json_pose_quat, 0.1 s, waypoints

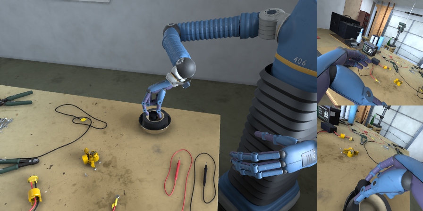R 758 -194 115, 35 22 -91, 83 -52 19, 25, tips 15 13 145, 15 67 142, 7 38 67, -9 36 58. L 729 242 294, 27 -87 -40, -96 -25 -12, 116, tips 15 27 139, 23 -111 142, 6 -111 142, -11 -111 137. Camera 1155 482 749, -42 -68 -60, -85 53 0
{"right": {"position": [0.758, -0.194, 0.115], "rotation": [0.009, -0.846, -0.490, -0.210], "gripper": 0.025, "thumb": [0.015, 0.013, 0.145], "index": [0.015, 0.067, 0.142], "middle": [0.007, 0.038, 0.067], "ring": [-0.009, 0.036, 0.058]}, "left": {"position": [0.729, 0.242, 0.294], "rotation": [0.295, 0.641, -0.538, 0.462], "gripper": 0.116, "thumb": [0.015, 0.027, 0.139], "index": [0.023, -0.111, 0.142], "middle": [0.006, -0.111, 0.142], "ring": [-0.011, -0.111, 0.137]}}

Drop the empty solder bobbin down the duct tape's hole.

{"right": {"position": [0.730, -0.227, 0.106], "rotation": [0.010, -0.839, -0.503, -0.208], "gripper": 0.009, "thumb": [0.016, 0.025, 0.145], "index": [0.016, 0.053, 0.138], "middle": [0.007, 0.037, 0.067]}, "left": {"position": [0.729, 0.241, 0.294]}}
